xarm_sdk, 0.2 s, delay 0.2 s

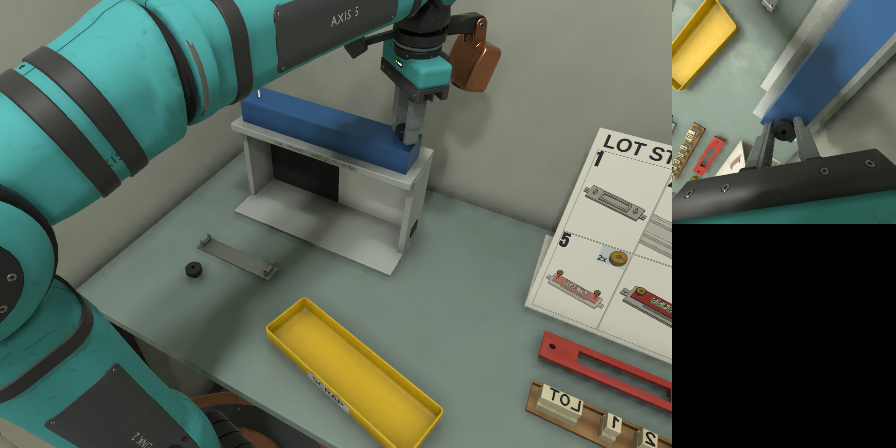R 487 -160 250, -2 0 -100, 75 66 -1, 28. Camera -112 -262 627, 68 24 -69, 34 -94 2
arm.set_servo_cartesian([487.4, -160.2, 250.2, -179.3, -0.6, 131.7])
arm.set_gripper_position(214)

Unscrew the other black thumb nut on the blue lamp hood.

arm.set_servo_cartesian([487.1, -160.4, 250.2, -179.3, -0.7, 133.4])
arm.set_gripper_position(152)
